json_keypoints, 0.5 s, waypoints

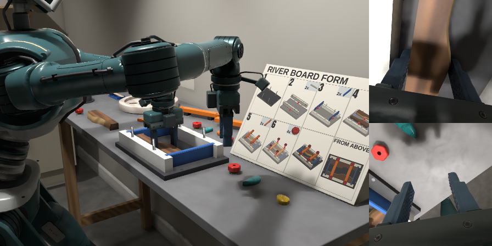R 492 -187 141, 0 0 -100, -16 -99 0, 50. L 378 59 34, 0 0 -100, 93 37 0, 53. Base. Camera 222 -1056 456, 18 94 -29, 98 -20 -2
{"right": {"points": [492.7, -186.9, 261.4, 498.0, -152.3, 141.3, 486.8, -221.9, 141.4]}, "left": {"points": [377.4, 59.1, 153.9, 411.9, 72.5, 34.0, 343.8, 45.6, 33.8]}, "base": [0.0, 0.0, 0.000]}

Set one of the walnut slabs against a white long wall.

{"right": {"points": [492.5, -187.2, 261.8, 497.8, -152.6, 141.7, 486.6, -222.2, 141.8]}, "left": {"points": [378.0, 59.6, 152.3, 407.4, 70.5, 32.3, 348.5, 47.6, 32.4]}, "base": [-0.2, -0.3, 0.000]}
